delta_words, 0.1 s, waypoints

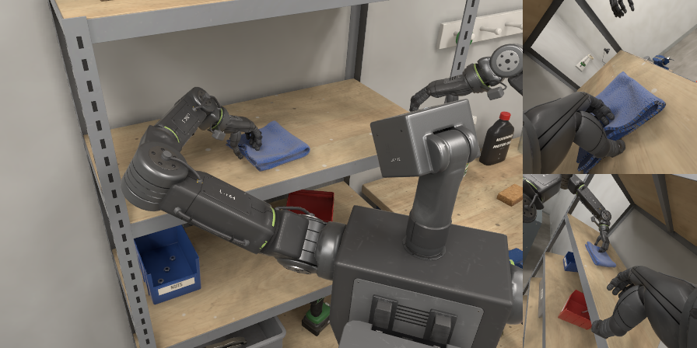R 376 507 983, -19 98 8, -91 -21 37, 53, tips 12 6 104, 17 72 105, 3 72 105, -10 72 102, -23 74 92. L -41 620 1041, 17 98 11, -81 20 -55, 35, tips 13 -15 105, 18 -63 105, 3 -63 105, -10 -63 102, -23 -65 92. Camera 2010, -1 55 83, 100 1 0

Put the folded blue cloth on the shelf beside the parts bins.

R away 1t500500500i500500500m500501500r500500500l500500500 L right 3 down 2 away 2 tipnear 1 close 8t500496500i500504500m500505500r500505500l500504500
